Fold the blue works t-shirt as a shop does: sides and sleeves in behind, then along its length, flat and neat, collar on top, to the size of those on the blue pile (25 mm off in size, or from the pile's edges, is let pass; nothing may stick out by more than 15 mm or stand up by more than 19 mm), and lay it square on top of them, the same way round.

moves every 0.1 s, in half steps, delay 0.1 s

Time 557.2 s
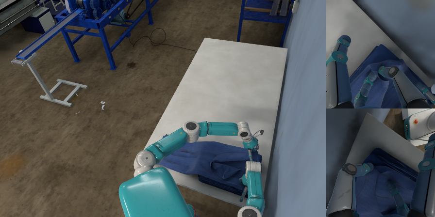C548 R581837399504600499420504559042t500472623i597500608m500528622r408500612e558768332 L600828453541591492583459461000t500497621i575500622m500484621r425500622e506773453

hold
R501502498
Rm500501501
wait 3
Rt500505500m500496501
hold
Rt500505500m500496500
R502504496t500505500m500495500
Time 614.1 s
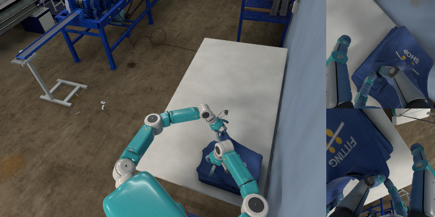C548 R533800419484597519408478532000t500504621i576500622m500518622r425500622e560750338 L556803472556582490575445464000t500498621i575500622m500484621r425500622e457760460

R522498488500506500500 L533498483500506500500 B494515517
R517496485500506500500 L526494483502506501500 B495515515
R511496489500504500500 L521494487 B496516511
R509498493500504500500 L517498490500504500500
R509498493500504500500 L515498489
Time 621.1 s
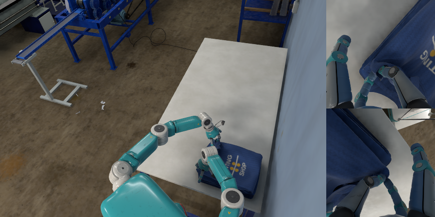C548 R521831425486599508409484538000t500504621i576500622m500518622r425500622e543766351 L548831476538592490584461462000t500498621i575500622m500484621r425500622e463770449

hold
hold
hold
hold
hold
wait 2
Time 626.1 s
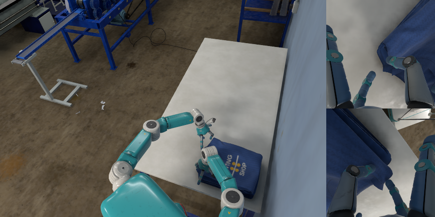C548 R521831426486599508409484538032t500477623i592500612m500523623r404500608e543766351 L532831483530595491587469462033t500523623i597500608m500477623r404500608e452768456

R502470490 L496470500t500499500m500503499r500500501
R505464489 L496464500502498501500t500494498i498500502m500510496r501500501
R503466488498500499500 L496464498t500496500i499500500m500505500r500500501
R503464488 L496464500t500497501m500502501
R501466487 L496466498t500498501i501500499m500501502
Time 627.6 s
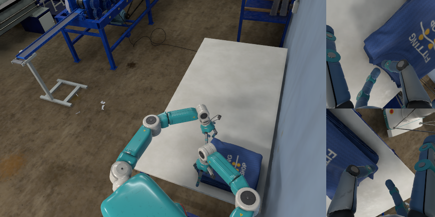C548 R518808412491599504408490539032t500477623i592500612m500523623r404500608e556751345 L537812472524597491590474465010t500512623i596500609m500489622r407500611e455757456

R489468474497500497500 L511476472498498504500r497500498
R486470475 L514476471
R485472472498500495500 L517486470500498504500
R482472471497500492500 L520494467500496504500r499500499
R480474470496500494500 L521496465500496504500
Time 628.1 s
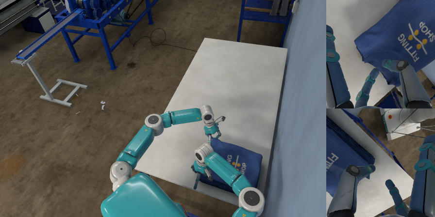C548 R515801405495600502408494539032t500477623i592500612m500523623r404500608e558745343 L541807465522597491591477467013t500513623i596500608m500487623r404500609e459754454

R480476470496500494500 L521498465502498505500
R480474470497500492500 L521498463502498505500
R480474470497500492500 L521496465501496503500
R478474469497500492500 L521496465501496503500
R479478472496500494500 L520498467500498504500
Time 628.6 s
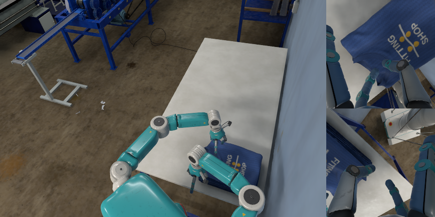C548 R510794397502600499408502539032t500477623i592500612m500523623r404500608e557738343 L548807455518598493593481469013t500513623i596500608m500487623r404500608e466754449

R488484482 L513496479501498503500
L503496493
hold
hold
hold
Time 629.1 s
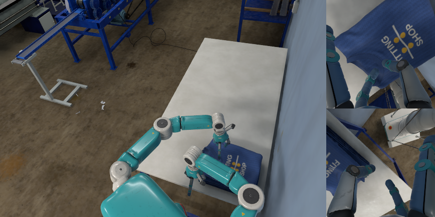C548 R507792393504600498408505539032t500477623i592500612m500523623r404500608e556736343 L551807451516599494594483471013t500513623i596500608m500487623r404500608e470753446

hold
L498498499
hold
hold
hold
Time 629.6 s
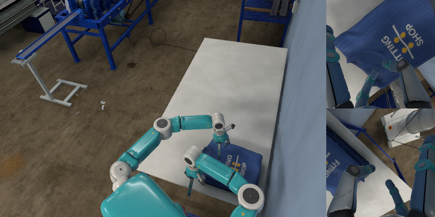C548 R507792393504600498408505539032t500477623i592500612m500523623r404500608e556736343 L550807451516599494594483471013t500513623i596500608m500487623r404500608e470753446

L507486492501504498500
L517472485501506498500
L521466480499506497500
L518466482500506496500
L518468483500506496500
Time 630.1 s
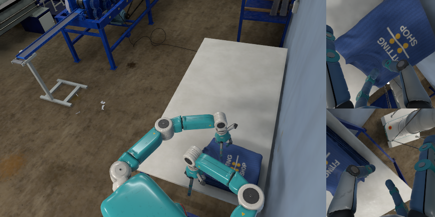C548 R507792393504600498408505539032t500477623i592500612m500523623r404500608e556736343 L554803449517598493593482468013t500513623i596500608m500487623r404500608e473751444

L519468484502506496500
L521466480502508496500
L521466480500508496500
L518468483500506496500
L518470483500506496500
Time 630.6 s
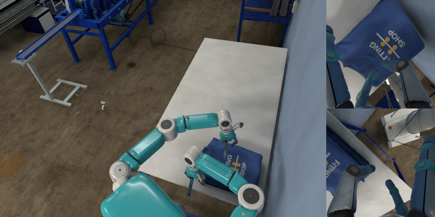C548 R507792393504600498408505539032t500477623i592500612m500523623r404500608e556736343 L560794444520598492590478461013t500513623i596500608m500487623r404500608e477747440

L519468484502506496500
L520466482502506496500
L518468482499506497500
L518470483499506497500
L511480489
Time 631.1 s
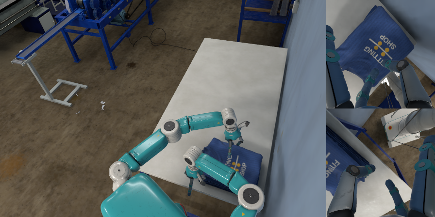C548 R507792393504600498408505539032t500477623i592500612m500523623r404500608e556736343 L565786440523597490586475456013t500513623i596500608m500487623r404500608e482744433

L502490494501502498500
L498498499
hold
hold
Lt500496500i495500504m500500502r510500508
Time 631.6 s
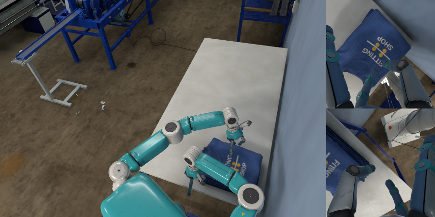C548 R507792393504600498408505539032t500477623i592500612m500523623r404500608e556736343 L567784439524597490585474455013t500513623i596500608m500487623r404500608e483742431

Lt500482497i466500520m500499504r535500520
Lt500471492i441500523m500496506r558500523
Lt500470488i433500517m500497505r565500515
Li452500506m500500502r546500505
Lm500501500r525500500
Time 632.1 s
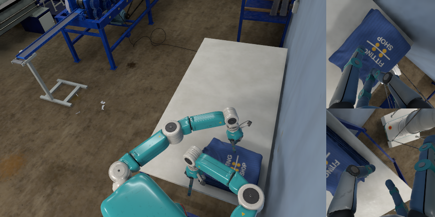C548 R507792393504600498408505539032t500477623i592500612m500523623r404500608e556736343 L567784438524597490585474455000t500485617i540500632m500480631r461500633e483743431

Lt500495496i486500499m500502500r513500498
Lt500497498i468500486m500525490r528500490
Lt500504499i446500441m500557443r558500443
Lt500514501i468500399m500541399r538500399
Lt500516497i500500395m500517389r501500390
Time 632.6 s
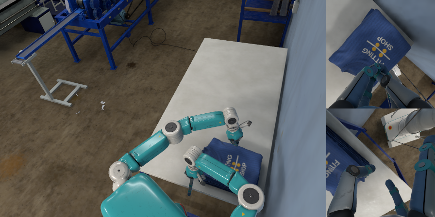C548 R507792393504600498408505539032t500477623i592500612m500523623r404500608e556736343 L567784439524597490585474455000t500487618i500500622m500485628r495500625e483743431

Lt500515498i500500398m500513390r503500393
Lt500510502
Lt500506504i499500401m500506395r501500395
Lm500505397
L498496499501500498500r501500400
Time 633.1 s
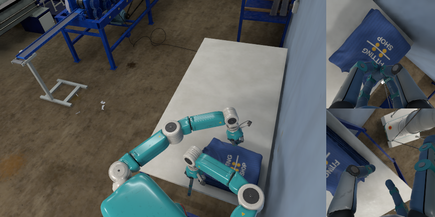C548 R507792393504600498408505539032t500477623i592500612m500523623r404500608e556736343 L567784439524597490585474455000t500493604i503500614m500493618r497500616e483743431

L497500497503500493500t500510510r500500403
L495502496504498484500t500508512m500504406
L493504495504498480500t500509514i499500410
L493504495505500478500
L496504494505500478500t500510516m500504410
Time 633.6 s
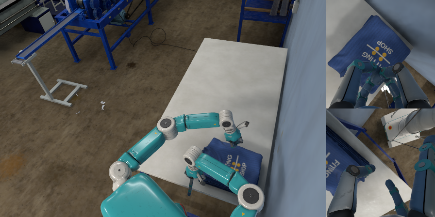C548 R507792393504600498408505539032t500477623i592500612m500523623r404500608e556736343 L566786438535593493582466454000t500492597i503500607m500493608r496500608e477744439

L494504493504500480500
L494504493504500480500t500510517
L494504493506500481500
L496504494506500479500i499500413
L496504494504500480500t500511518
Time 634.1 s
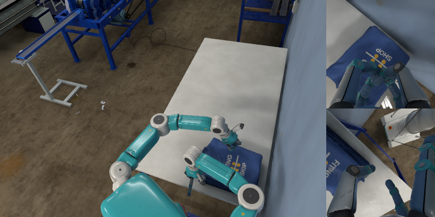C548 R507792393504600498408505539032t500477623i592500612m500523623r404500608e556736343 L566787437552585498574453452000t500492596i503500606m500493607r496500607e468747448

L495500496503500488500
Lt500511518
Lt500510518
Lt500511519
L499498502498500499500t500512519
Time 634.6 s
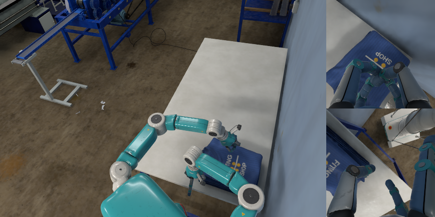C548 R507792393504600498408505539032t500477623i592500612m500523623r404500608e556736343 L566788436559581500571449451000t500491595i503500605m500493606r496500606e464749451

L504498521494500500500
L509496541490500503500t500511517
L512496550488498504500
L511498552488498504500t500512518
L512496550488500502500m500503412
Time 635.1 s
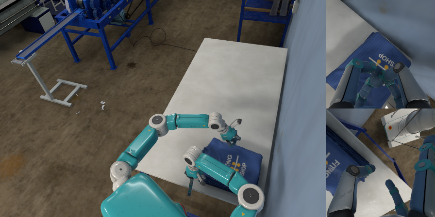C548 R507792393504600497408505539032t500477623i592500612m500523623r404500608e556736343 L568788445557582494572446456000t500490594i504500604m500492605r495500604e465750450

L512496550488500502500t500512519
L511496552488498502500i499500415m500505414
L512496550490498503500i500500415r501500414
L510496543490498503500m500503413
L508496533493498501500
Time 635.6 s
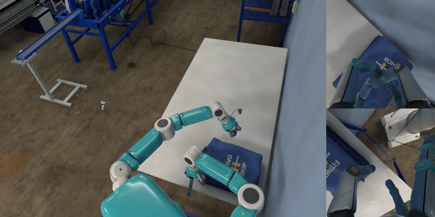C548 R507792393504600498408505539032t500477623i592500612m500523623r404500608e556736343 L571788459555582485574443463000t500490594i504500603m500492604r495500603e473752444

L506496528496498500500
L502498516497500501500
L498498504
hold
hold
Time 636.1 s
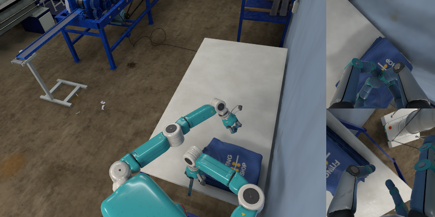C548 R507792393504600498408505539032t500477623i592500612m500523623r404500608e556736343 L572788464555582482574443465000t500490594i504500603m500492604r495500603e484749432

hold
hold
R502498496501500498500 L490494494501498503500
R507500494499500497500 L477494486501496507500
R507500494499500497500 L468500483503494510500
